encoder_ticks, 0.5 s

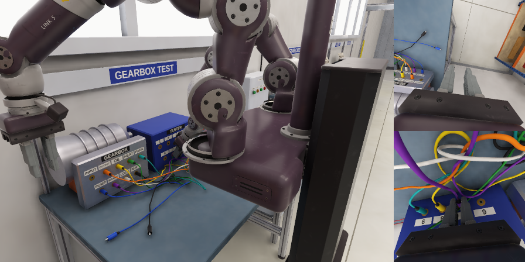R joints -5 33 78 55 11 -21 -4, 502 -168 920, 56 -3 -83, 5 100 0, 13. L joints 41 -13 69 69 0 54 -40, 327 422 1177, 0 0 -100, -1 100 0, 25. Torso joints 894. Base. Camera -204 577 1431, 58 -73 -36, -78 -62 0
1995,2429,2934,2678,2177,1811,2001,13,2514,1901,2838,2838,2046,2664,1590,25,894,0,0,2048

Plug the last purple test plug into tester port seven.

1992,2420,2944,2687,2181,1794,2003,25,2514,1900,2838,2838,2046,2664,1590,25,895,0,0,2048
